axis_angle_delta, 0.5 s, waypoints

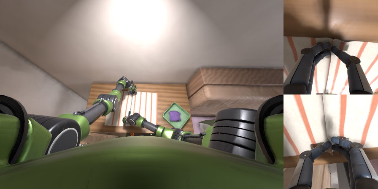R 236 120 794, 0 0 -100, -7 -100 0, 0, tips 0 -7 142, 12 9 144, -12 8 143. L 550 97 797, 0 0 -100, -7 -100 0, 0, tips 0 8 146, 12 -8 146, -12 -7 147. Base. Head 0 66. Camera 91 0 1789, 41 0 -91, 0 -100 0

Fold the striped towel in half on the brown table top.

right position: 0.1 -0.3 1.6; rotation: 0.96 0.26 -0.10 0.5; thumb: 0.0 1.4 -0.8; index: 0.0 -1.4 -0.6; middle: 0.0 -1.1 -0.5
left position: -0.3 -0.2 1.5; rotation: -0.68 0.01 -0.74 0.7; thumb: 0.0 -2.6 -1.5; index: 0.0 1.9 -1.0; middle: 0.0 2.0 -1.0
base: 0.0 0.0 0.0
head: 0.1 -0.1
